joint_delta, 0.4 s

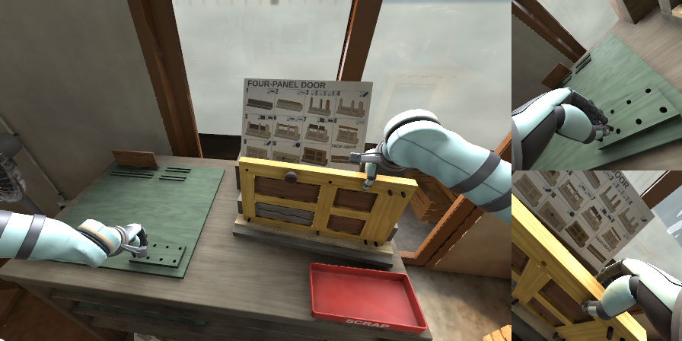R joints 71 45 -50 97 82 -104 91, 567 -130 1094, 0 0 -100, 100 0 0, 17, tips 14 22 105, 20 52 105, 6 52 105. L joints 67 98 -107 128 33 -56 124, 364 417 912, 0 0 -100, -92 -39 0, 1, tips 13 -31 105, 20 -44 105, 5 -45 106. Torso joints 317. Base. Head 14 36. Camera 108 23 1459, 75 20 -63, 25 -97 -1

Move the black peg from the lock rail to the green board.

R500500500500500500500485t502518495i498491497m499492497 L501498501502503495501499t500498499i501500500m500502499 B500500500
